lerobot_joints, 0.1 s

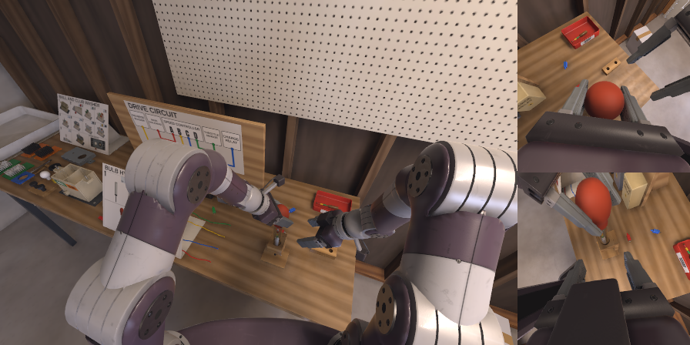R joints 18 9 25 128 -100 -38 30, 384 -152 275, 33 53 -78, 85 -53 0, 72. L joints -22 21 21 108 88 29 51, 441 -82 283, 22 -61 -76, -94 -33 0, 55. Torso joints 803. Base. Camera 25 -2 882, 72 0 -70, 0 -100 0
{"right_j1.pos": 18.1, "right_j2.pos": 9.1, "right_j3.pos": 24.7, "right_j4.pos": 127.5, "right_j5.pos": -100.3, "right_j6.pos": -38.2, "right_j7.pos": 30.5, "right_grip.pos": 77, "left_j1.pos": -22.0, "left_j2.pos": 21.2, "left_j3.pos": 20.5, "left_j4.pos": 107.6, "left_j5.pos": 88.1, "left_j6.pos": 29.0, "left_j7.pos": 51.4, "left_grip.pos": 59, "t1.pos": 802.6, "forward.pos": 0.0, "left.pos": 0.0, "turn_left.pos": 0.0}

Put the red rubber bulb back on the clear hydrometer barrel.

{"right_j1.pos": 18.1, "right_j2.pos": 9.1, "right_j3.pos": 24.7, "right_j4.pos": 127.5, "right_j5.pos": -100.3, "right_j6.pos": -38.2, "right_j7.pos": 30.5, "right_grip.pos": 77, "left_j1.pos": -22.0, "left_j2.pos": 21.4, "left_j3.pos": 21.6, "left_j4.pos": 107.1, "left_j5.pos": 89.7, "left_j6.pos": 29.0, "left_j7.pos": 49.7, "left_grip.pos": 49, "t1.pos": 802.7, "forward.pos": 0.0, "left.pos": 0.0, "turn_left.pos": 0.0}
